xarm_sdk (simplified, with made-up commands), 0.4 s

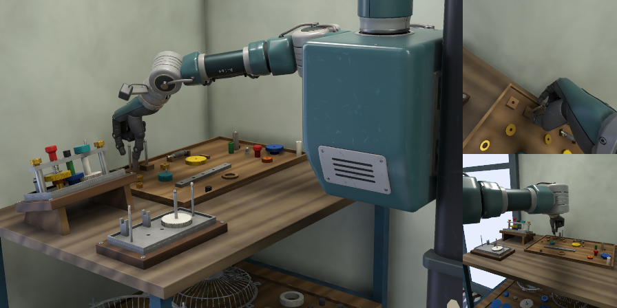R 775 -167 62, 8 -1 -100, 100 -1 8, 15, tips 15 26 125, 15 68 126, 7 43 75, -10 40 66, -21 39 60. Camera -471 956 518, 62 -74 -27, -77 -64 -3
arm.set_servo_cartesian([775.0, -166.5, 62.1, 175.3, 0.4, 89.6])
arm.set_gripper_position(133)
arm.move_thumb(14.8, 25.6, 124.6)
arm.move_index(15.3, 67.8, 125.7)
arm.move_middle(6.6, 43.3, 74.5)
arm.move_ring(-10.0, 40.1, 66.5)
arm.move_little(-20.7, 38.8, 59.7)

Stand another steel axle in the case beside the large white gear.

arm.set_servo_cartesian([773.3, -168.0, 62.2, 175.3, 0.4, 89.6])
arm.set_gripper_position(17)
arm.move_thumb(14.9, 34.9, 124.6)
arm.move_index(15.4, 57.3, 125.8)
arm.move_middle(6.5, 43.4, 74.9)
arm.move_little(-20.5, 38.8, 59.7)
